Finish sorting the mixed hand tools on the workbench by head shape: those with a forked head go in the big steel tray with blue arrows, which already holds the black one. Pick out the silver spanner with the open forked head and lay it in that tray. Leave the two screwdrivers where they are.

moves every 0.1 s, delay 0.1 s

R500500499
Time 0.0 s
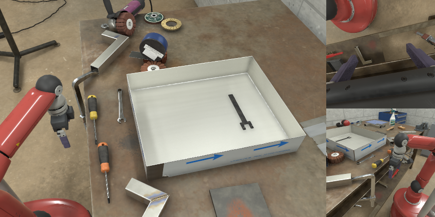C548 R413716419500600500478500598110e378681342

R500497499
R500490499e500491501
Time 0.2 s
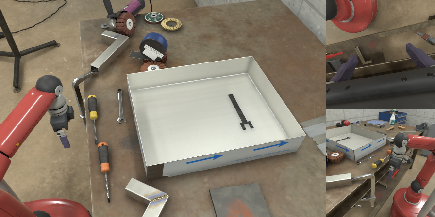C548 R412716419500600500478500598110e378681342

R500481500e500482501
R500476499e501478501
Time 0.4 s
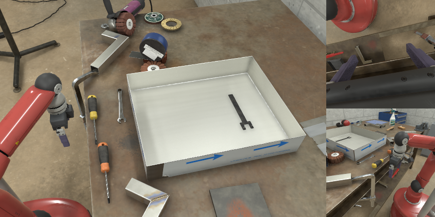C548 R412712419500600500478500598110e378678343

R501475499e501479501
R501477499e500479501
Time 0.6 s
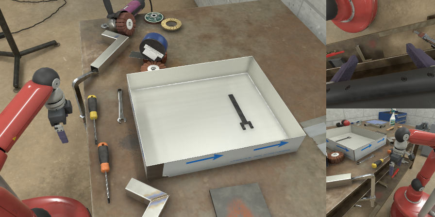C548 R413706419500600500478500598110e378673343

R500480499e500479500
R500485499e500479499
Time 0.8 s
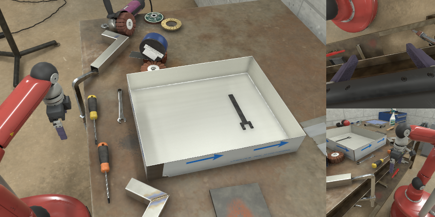C548 R413703419500600500478500598110e378671343

R500492499e500487499
hold
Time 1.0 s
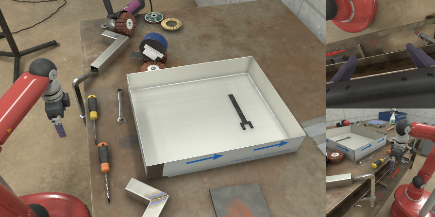C548 R413700419500600500478500598110e378666342

hold
hold
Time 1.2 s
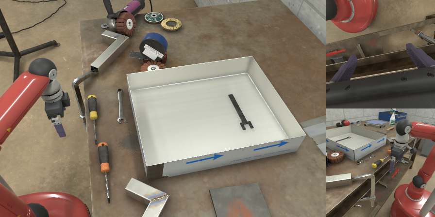C548 R413700419500600500478500598110e378665342

hold
R503494501500495500464
R505488502500489500500
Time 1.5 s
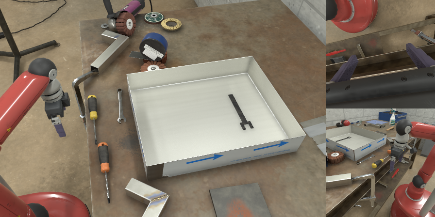C548 R413700419500600500477500597110e378665343

R507484503500485500500
R509483503500484500500
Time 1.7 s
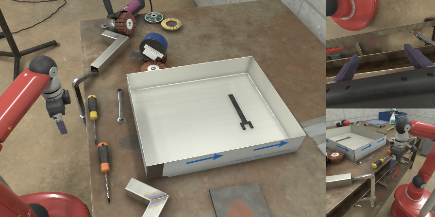C548 R414697419500600500468500595087e379665345

R511485505500483500500
R513488508500482500500
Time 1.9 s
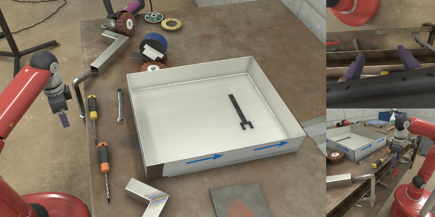C548 R415694420500600500459500591074e380664346

R514489508500483500500
R515490508500483500500
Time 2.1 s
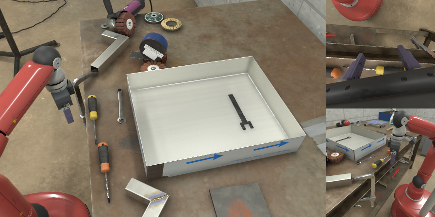C548 R419691423500600500444500583074e383664351

R516492508500482500500
R517495509500482500500
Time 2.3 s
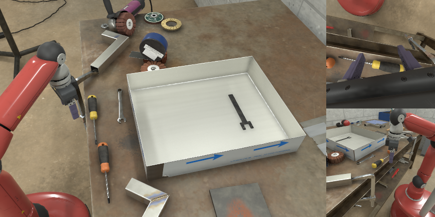C548 R421689424500600500437500577074e384664353

R518496510501483500500
R519496510501483500500
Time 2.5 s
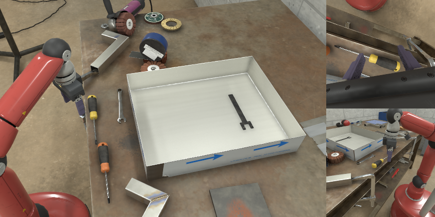C548 R425688426500600500426500568074e386664356

R520497510500483500500
R519498510500483500500
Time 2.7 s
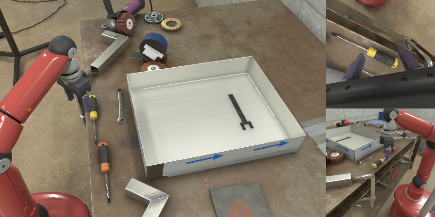C548 R430687429500600500416500555074e389664362

R519499511500483500500
R519500511500483500500
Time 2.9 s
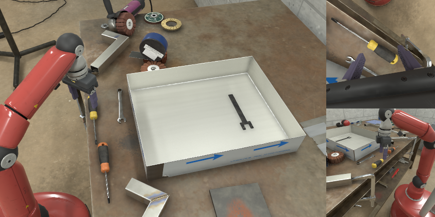C548 R434687431500600500411500546074e391665364

R519502511500483500500
R518502510500482500500
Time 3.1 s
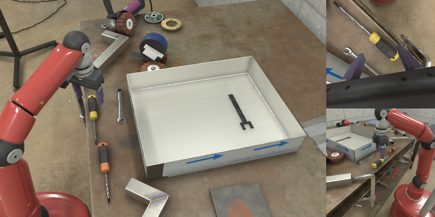C548 R439687434499600500405499531074e395666370

R517502509501482499500
R516502509501483499500
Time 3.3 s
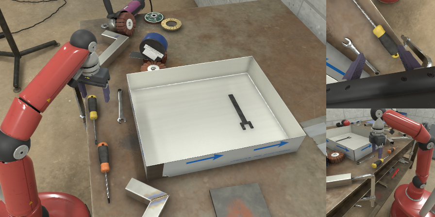C548 R443688437499600500402499518074e397667374

R515502508500484500500
R514502507500484500500
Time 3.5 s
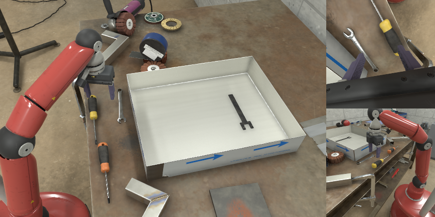C548 R447688439500600500400500505074e400668377

R511502505500487500500
R506501503500491500500
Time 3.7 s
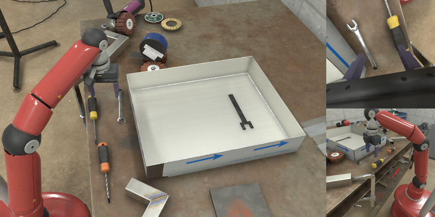C548 R450689440499600500400499493074e402669379

R503500502500495500500
R500499500
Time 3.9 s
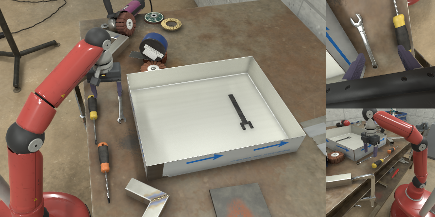C548 R451689441499600500401499489074e403669380

hold
hold
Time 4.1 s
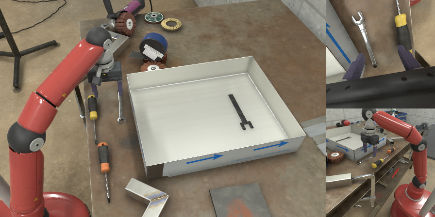C548 R451689441499600500401499487074e403669380

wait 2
R499499498
hold
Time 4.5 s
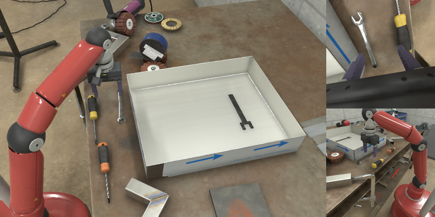C548 R451689441499600500401499487074e403669380

hold
R499499499
hold
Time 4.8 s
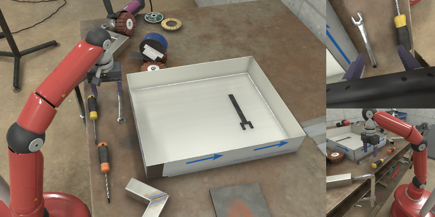C548 R451689441499600500401499487074e403669380

hold
R503506497501501499504
R507513495
R506519493500501500500
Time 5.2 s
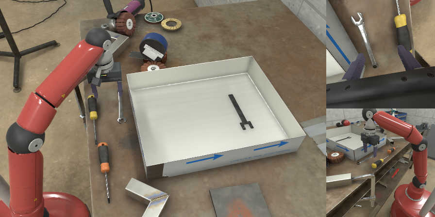C548 R451691441500600500401500488078e402669379

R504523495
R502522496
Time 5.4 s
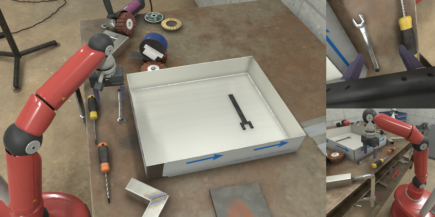C548 R453695440500600500401500489078e401668377

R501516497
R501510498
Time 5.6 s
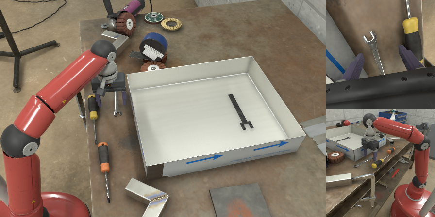C548 R454700439499600500401499489078e400667375

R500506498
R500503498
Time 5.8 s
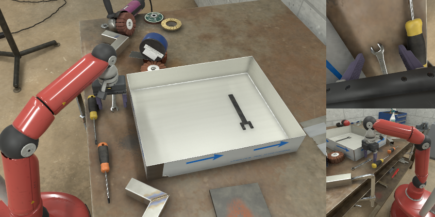C548 R454703439500600500401500489078e400667374

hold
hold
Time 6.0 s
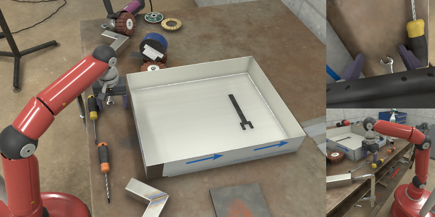C548 R454704439500600500401500489078e400667374

hold
R498492505500500500467
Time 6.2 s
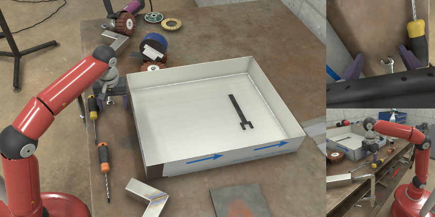C548 R454704439500600500401500489078e400667374

R496486512
R494489522
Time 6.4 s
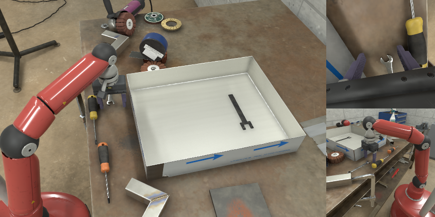C548 R454701440500600500401500489064e400667375

R493494530
R491498536
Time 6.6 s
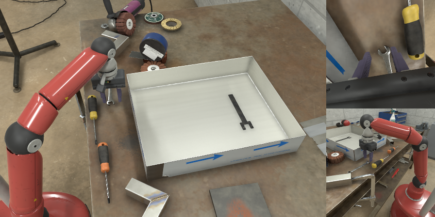C548 R452699446500600500401500489045e402669379

R490501536
R491505529500499500500
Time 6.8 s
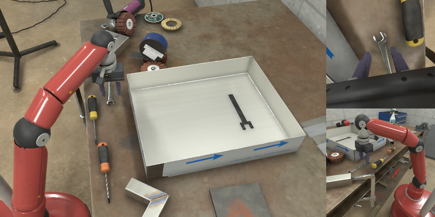C548 R451699454500600500401500489045e405671385

R494508520
R497508511
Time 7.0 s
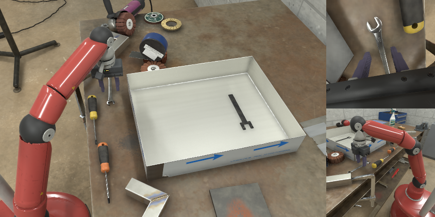C548 R449701461500600499401499488045e407674392

R499507505501500500500
R499504500
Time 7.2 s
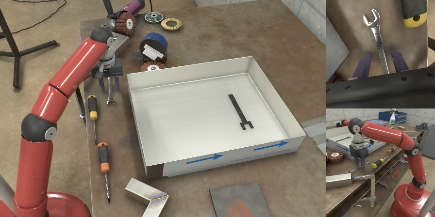C548 R449703462500600499401499488045e407675392

hold
hold
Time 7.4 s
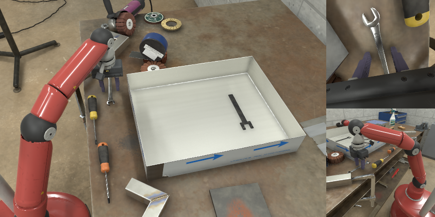C548 R449704462499600500401499488045e406674392

hold
R500499499500500500460
R500499499500500500460
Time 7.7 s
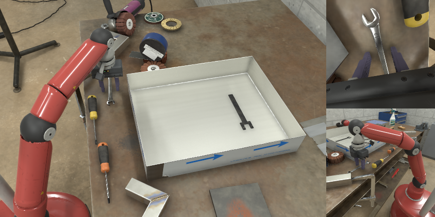C548 R449704462499600500401499488045e406674392

R500499499500500500460
R499499499500500500471
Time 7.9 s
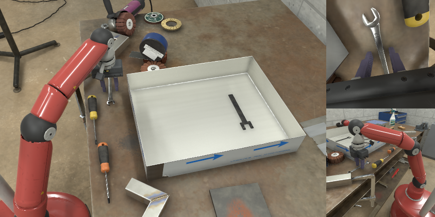C548 R449704462499600500401499488022e406674392

hold
hold
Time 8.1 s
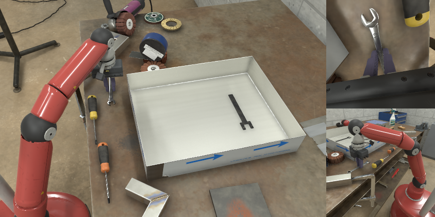C548 R449704463499600500401499488013e406674392

R499498499
R499492499501500499500
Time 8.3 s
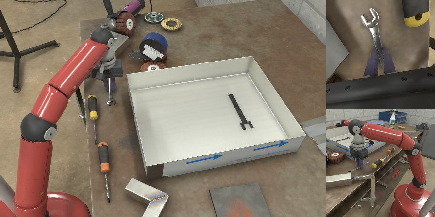C548 R449704463499600500401499488013e406674392

R499484499
R499474498502499497500
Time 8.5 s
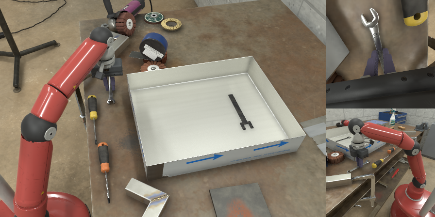C548 R449702463500600501401500488013e406674392

R500467496504498495500
R502460493505497493500
